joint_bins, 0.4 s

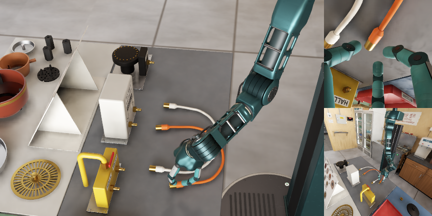R joints -52 20 66 -40 -100 -48, 414 269 859, 28 7 -96, -23 97 0, 34, tips 0 -39 153, 16 9 153, -16 9 153. Torso joints 807. Base. Camera 363 1191 2070, 8 -72 -69, -100 -8 -3

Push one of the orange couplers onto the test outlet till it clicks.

126 125 133 126 129 127 58 128 128 128 128 128 128 128 128 128 128 128 128 128
